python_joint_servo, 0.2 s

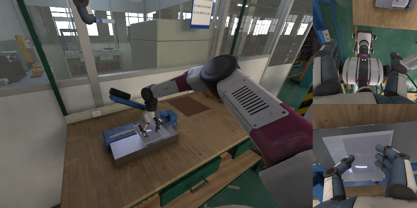R joints 112 28 41 68 125 62 113, 640 -290 81, 0 1 -100, 0 100 1, 52, tips 0 -36 145, 23 34 147, 0 34 147, -23 34 147. L joints 168 -2 47 60 -10 -108 133, 388 10 586, 0 0 -100, 0 -100 0, 126, tips 0 76 145, 23 -74 147, 0 -74 147, -23 -74 147. Torso joints 236. Camera 138 -43 556, 77 -43 -47, -48 -87 0
right.servo_j([1.947, 0.494, 0.716, 1.183, 2.175, 1.081, 1.979])
right.gripper.move(0.052)
right.move_thumb(0.000, -0.036, 0.145)
right.move_index(0.023, 0.034, 0.147)
right.move_middle(0.000, 0.034, 0.147)
right.move_ring(-0.023, 0.034, 0.147)
left.servo_j([2.928, -0.038, 0.824, 1.046, -0.177, -1.882, 2.328])
left.gripper.move(0.126)
left.move_thumb(0.000, 0.076, 0.145)
left.move_index(0.023, -0.074, 0.147)
left.move_middle(0.000, -0.074, 0.147)
left.move_ring(-0.023, -0.074, 0.147)
torso.move(0.236)

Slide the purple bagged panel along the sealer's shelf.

right.servo_j([1.935, 0.500, 0.720, 1.173, 2.181, 1.078, 1.963])
right.gripper.move(0.055)
right.move_thumb(0.000, -0.039, 0.146)
left.servo_j([2.925, -0.041, 0.824, 1.039, -0.177, -1.885, 2.327])
